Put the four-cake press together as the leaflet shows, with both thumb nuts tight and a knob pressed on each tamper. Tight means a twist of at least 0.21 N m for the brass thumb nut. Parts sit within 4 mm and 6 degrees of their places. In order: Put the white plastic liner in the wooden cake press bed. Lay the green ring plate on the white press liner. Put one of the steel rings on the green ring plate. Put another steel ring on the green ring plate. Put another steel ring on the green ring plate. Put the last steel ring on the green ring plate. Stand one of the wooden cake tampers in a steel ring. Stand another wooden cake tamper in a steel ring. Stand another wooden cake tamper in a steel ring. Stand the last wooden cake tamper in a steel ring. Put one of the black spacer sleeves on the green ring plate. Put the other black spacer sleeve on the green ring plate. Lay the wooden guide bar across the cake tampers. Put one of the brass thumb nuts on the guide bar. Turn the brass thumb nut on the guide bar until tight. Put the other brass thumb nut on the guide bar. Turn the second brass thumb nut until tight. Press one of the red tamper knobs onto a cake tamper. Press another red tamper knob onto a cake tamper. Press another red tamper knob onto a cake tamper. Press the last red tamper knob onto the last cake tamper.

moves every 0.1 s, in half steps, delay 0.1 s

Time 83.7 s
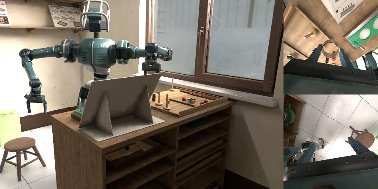C515 R313644658500600500400500509110e280545708 L514577609500600500404500527056e544536676

L411508483501526501500
L409510477501526501500e469500439
Re500504503 L407510470499524501500
L407512467499524501500e455504433
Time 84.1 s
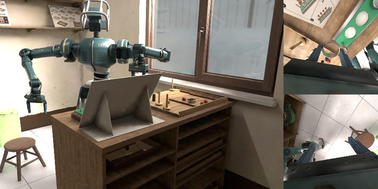C515 R313644658500600500400500509110e280545708 L492579604500600501412500548056e536537660

Re500504503 L403514468500524500500
L400512468499524501500e443500432
L403514471499522501500
L411512471499522501500
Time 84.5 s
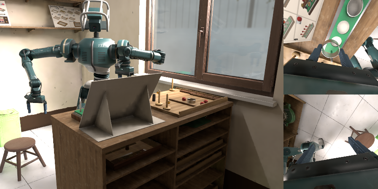C515 R313644658500600500400500509110e280545708 L474582597500600500421500561056e527539648

L434528477500518500500
L456540484500512500500
L479550490499506501500
L494554494
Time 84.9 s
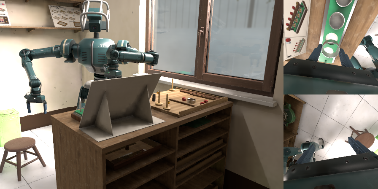C515 R313644658500600500400500509110e280545708 L458588592500600500430500571056e516541639

L500548497
L501538499
L500530500
L501522501
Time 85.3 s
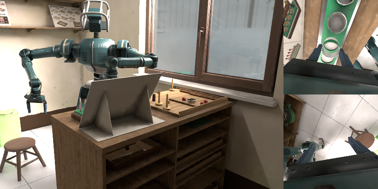C515 R313644658500600500400500509110e280545708 L458598591499600500430500572056e516545639

L500512503
L500502500
hold
hold
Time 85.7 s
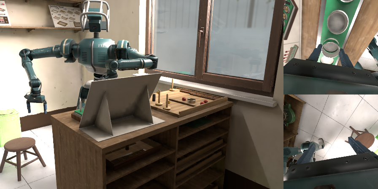C515 R313644658500600500400500509110e280545708 L458601591499600500430500571056e516546639

hold
hold
L499502501
L499504501
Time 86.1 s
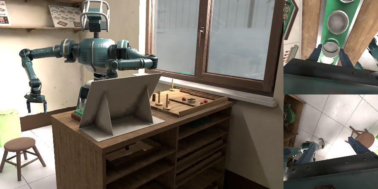C515 R313644658500600500400500509110e280545708 L458600591499600500430500572056e516546639

L499506501
L497504500
hold
L500500500
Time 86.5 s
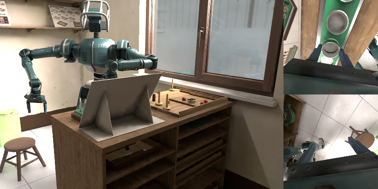C515 R313644658500600500400500509110e280545708 L458601592499600500430500572056e516546639

hold
hold
L500502500
L501504501
